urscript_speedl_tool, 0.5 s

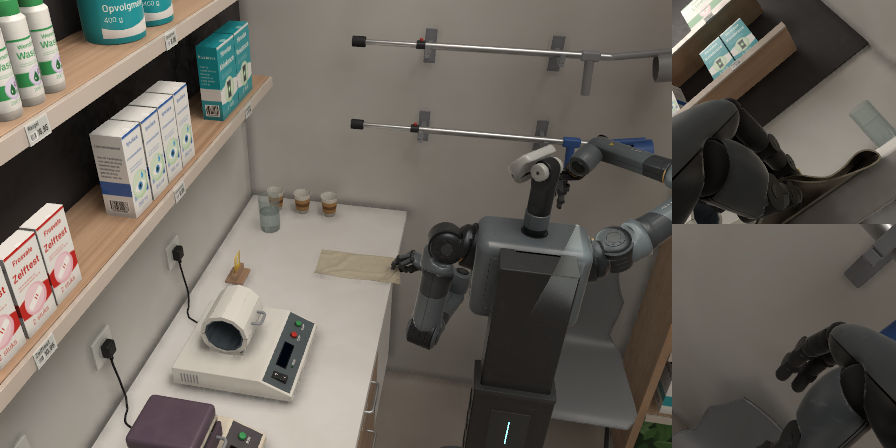R 729 1055 1827, 0 100 0, -6 0 100, 60, tips 17 8 124, 27 85 124, 6 85 125, -13 40 67. L 211 1303 1781, -87 45 20, 44 89 -12, 0, tips 16 -38 124, 24 -53 126, 6 -52 125, -13 -41 60. Camera 2238, 0 54 84, 100 0 0

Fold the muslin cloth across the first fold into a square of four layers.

speedl(in_tool([0.000, 0.000, 0.000, 0.00, 0.00, 0.00]), a=5) # right
rq_move(95) # right
set_thumb([0.000, 0.000, 0.000]) # right
set_index([0.000, 0.000, 0.000]) # right
set_middle([0.000, 0.000, 0.000]) # right
set_ring([0.000, 0.000, 0.000]) # right
speedl(in_tool([-0.001, -0.094, -0.010, -0.46, 0.00, -0.01]), a=5) # left
rq_move(255) # left
set_thumb([0.000, 0.000, 0.000]) # left
set_index([0.000, 0.000, 0.000]) # left
set_middle([0.000, 0.000, 0.000]) # left
set_ring([0.000, 0.000, 0.000]) # left
